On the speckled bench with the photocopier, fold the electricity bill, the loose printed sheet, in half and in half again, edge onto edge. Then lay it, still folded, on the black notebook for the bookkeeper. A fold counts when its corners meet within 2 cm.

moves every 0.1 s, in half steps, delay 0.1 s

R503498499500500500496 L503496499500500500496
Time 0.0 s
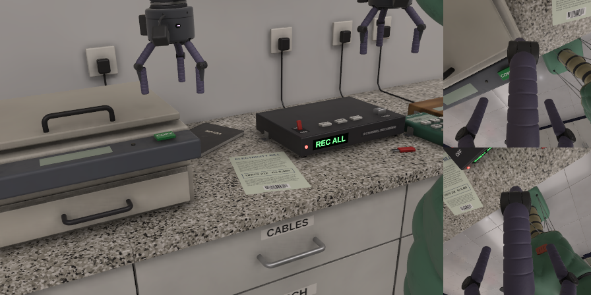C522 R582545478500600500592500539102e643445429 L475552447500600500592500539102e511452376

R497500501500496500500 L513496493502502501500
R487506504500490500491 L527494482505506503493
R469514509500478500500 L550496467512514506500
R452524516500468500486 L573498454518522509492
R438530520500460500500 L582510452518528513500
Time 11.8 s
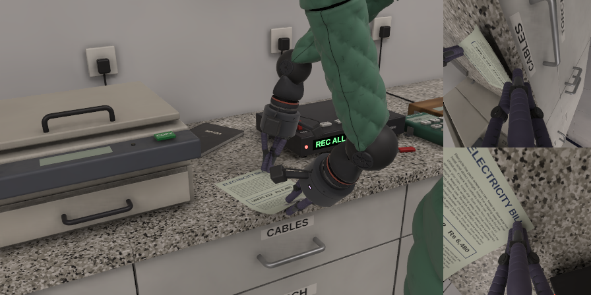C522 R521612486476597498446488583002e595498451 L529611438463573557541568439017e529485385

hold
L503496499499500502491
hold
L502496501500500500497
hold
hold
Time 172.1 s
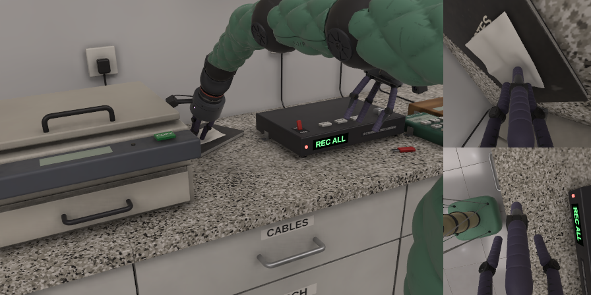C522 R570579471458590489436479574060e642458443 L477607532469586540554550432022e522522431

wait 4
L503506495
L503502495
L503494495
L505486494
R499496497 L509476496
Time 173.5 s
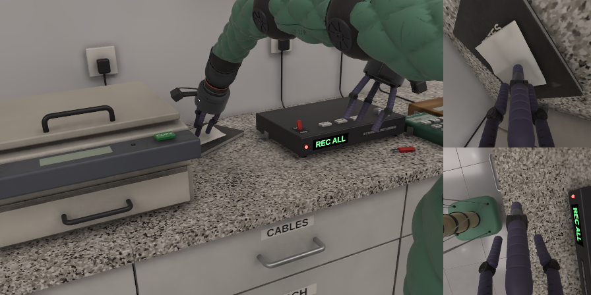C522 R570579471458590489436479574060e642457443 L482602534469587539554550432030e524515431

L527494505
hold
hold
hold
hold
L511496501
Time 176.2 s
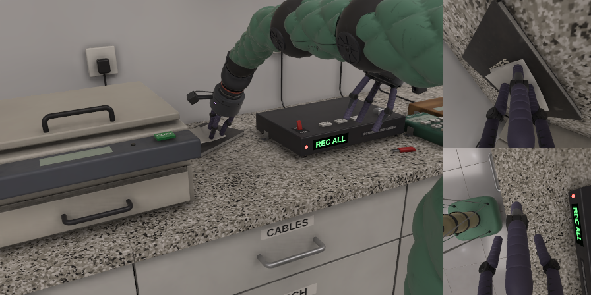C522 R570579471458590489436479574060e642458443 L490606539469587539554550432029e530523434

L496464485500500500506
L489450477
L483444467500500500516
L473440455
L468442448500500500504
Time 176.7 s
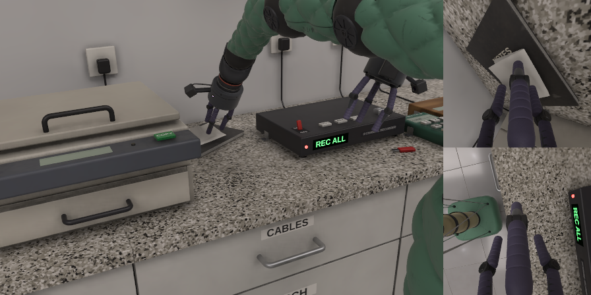C522 R570579471458590489436479574060e642458443 L488599535469586539554550432046e525511431

L469450451
L476462459
L486476475
hold
hold
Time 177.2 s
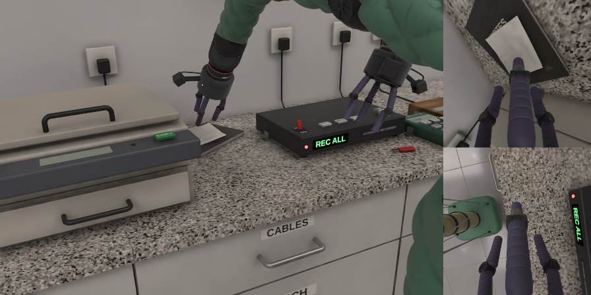C522 R570579471458590489436479574060e642458443 L483591528469586540554550432050e521500426

hold
L504502504500500500497
L509512513500500500489
L515526528500498500500
L520538539500496500482
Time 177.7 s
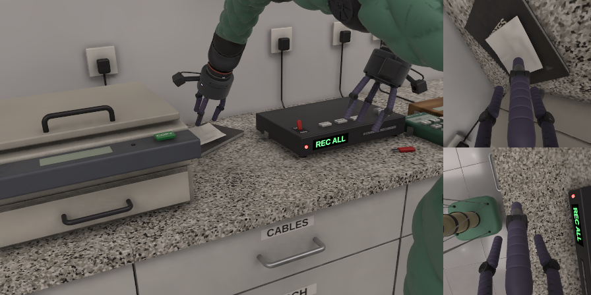C522 R570579471458590489436479574060e642458443 L483593530469587539554550432042e522503428

L523544548500496500500
L523544548500496500500
L520540537
L515536523502498501500
L508528511
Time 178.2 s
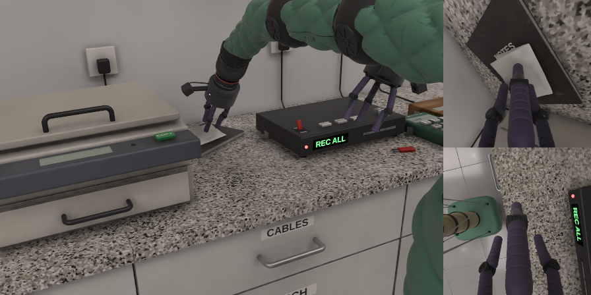C522 R570579471458590489436479574060e642457443 L487602539468587538556549433032e530524434

L505522503502500501497
L504516497502500501497
L503512495
L501510494
L502510492
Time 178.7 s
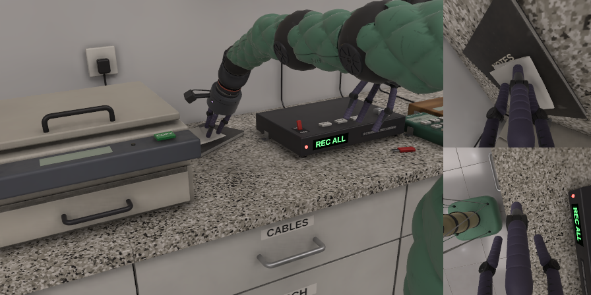C522 R570579471458590489436479574060e642457443 L488606540468587539556550434029e532531435

L502508492
L503508490
hold
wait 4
L502504492
L502502492
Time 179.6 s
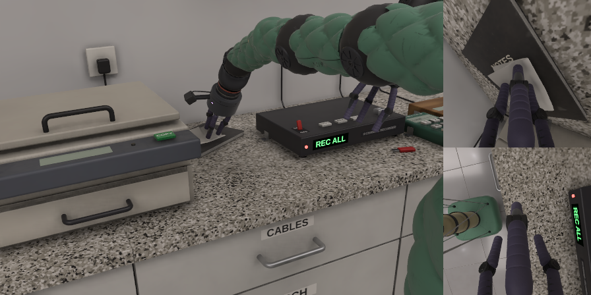C522 R570579471458590489436479574060e642458443 L488607540468586539556551434029e532532435

L503496490
L503488490
L500480487
L497470483
L492462476500500500500
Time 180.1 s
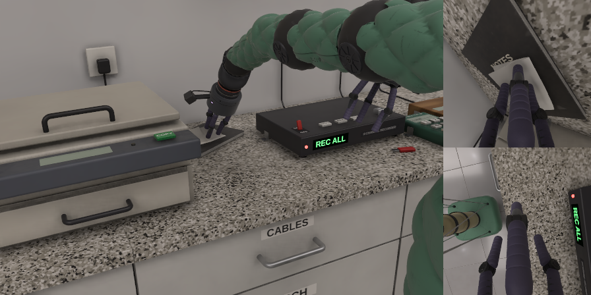C522 R570579471458590489436479574060e642458443 L487606539468587538556550434029e530526435

L489460470
L480464461
L473470455
L471478456
L474484462
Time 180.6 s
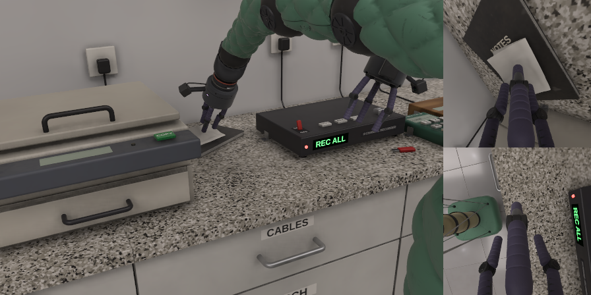C522 R570579471458590489436479574060e642458443 L484599533468586539556550434029e524512431

L483490476
hold
L499496493
hold
hold
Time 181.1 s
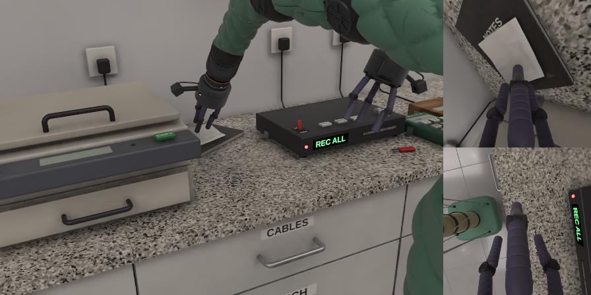C522 R570579471458590489436479574060e642458443 L481598530468587538556550434029e522509429

hold
L504494506504500504500
L506492519511500510500
L511488539521500520500
L518486554529500526497e526520515
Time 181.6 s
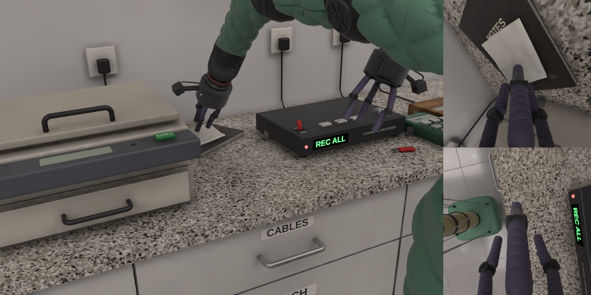C522 R570579471458590489436479574060e642458443 L481598533464583542554555436029e523509429

L519490561533500528500e529532519
L515496559534500526500e529548519
L505508547528500521500
L496520534520500517500
L492526521512500511500
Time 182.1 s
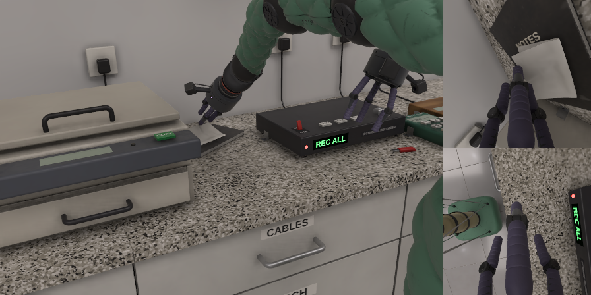C522 R570579471458590489436479574060e642458443 L483598544452566557543575449026e528517432

L493530510508500506500
L494526504
L497524501
L498522499
L499516497
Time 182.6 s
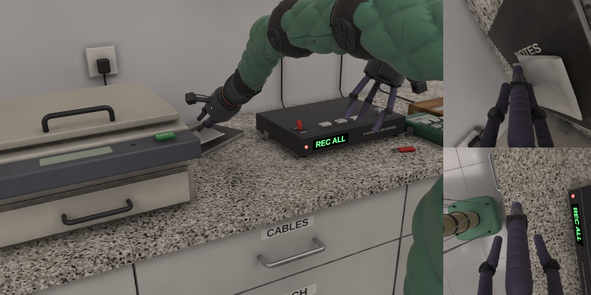C522 R570579471458590489436479574060e642458443 L482604546450563559541577452026e529526433

L499514497
L500512496
L502510496
L501508494
hold
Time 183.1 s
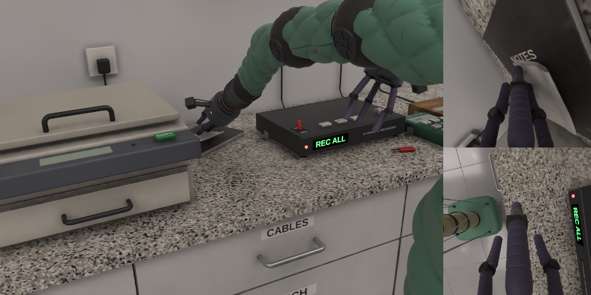C522 R570579471458590489436479574060e642458443 L481606546450563559541578452026e530529433

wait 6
L503502495
L503498495
L504490493
L504482493
L505470491
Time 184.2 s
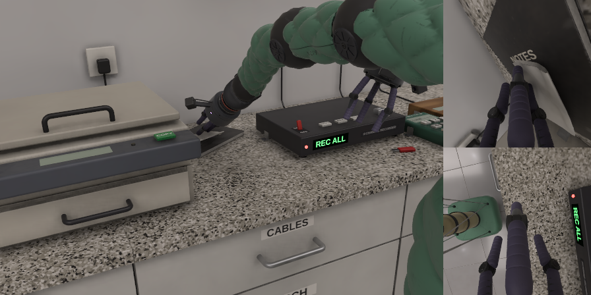C522 R570579471458590489436479574060e642458443 L481606546450563559541578452026e530528433

L504458488
L499452479
L493454470498500499500
L483462453495500497500
L476468441494500495500
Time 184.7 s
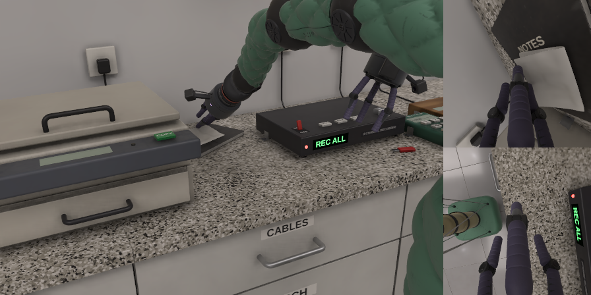C522 R570579471458590489436479574060e642458443 L481599544450563559541578452026e527517431

L474476440494500495500
L479482449496500496500
L488488467
hold
hold
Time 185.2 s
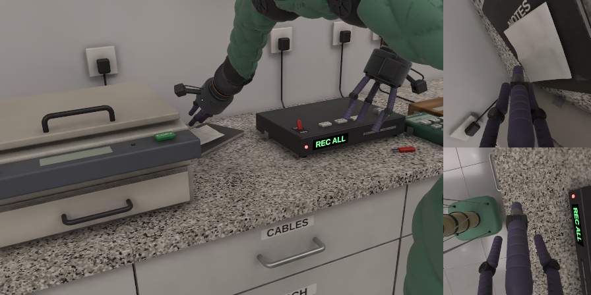C522 R570579471458590489436479574060e642458443 L476595534452566557543575449026e521508426

L502498496498500499500
hold
hold
hold
hold
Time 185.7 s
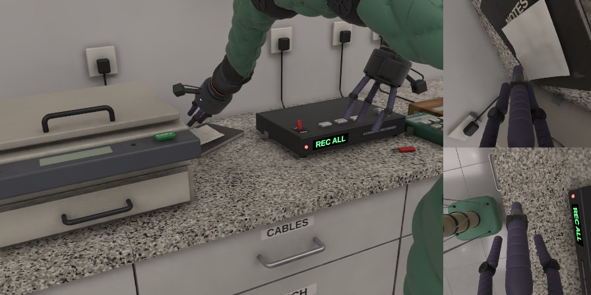C522 R570579471458590489436479574060e642458443 L476595534452567557543574449026e521508427

L496500498502498501500
L491506500
L482514504504496502500
L479520507504494504500
L479524507
L485526504503496504500
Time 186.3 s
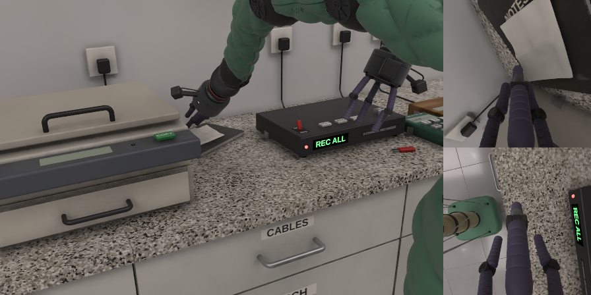C522 R570579471458590489436479574060e642458443 L473598535450566556544576451026e522513428

L490524502
L496524500
L498522499
L498520499
L501516498
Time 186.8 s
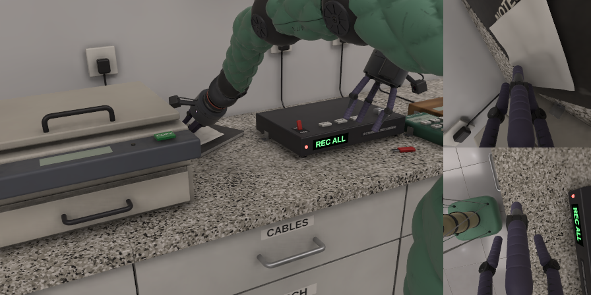C522 R570579471458590489436479574060e642458443 L472604536448565556543576452026e522520429

L501512498
L502510496
L502508496
L502508496
hold
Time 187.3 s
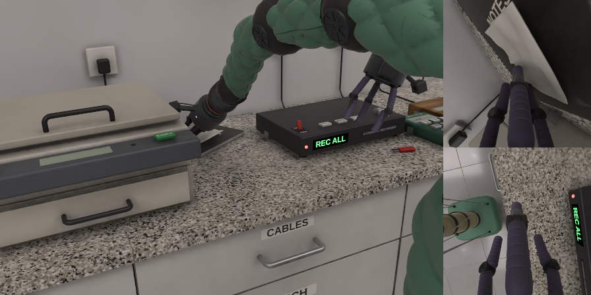C522 R570579471458590489436479574060e642458443 L471606537448564556543577452026e522522429

L502508496
hold
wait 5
L503504495
L503500495
L503494495
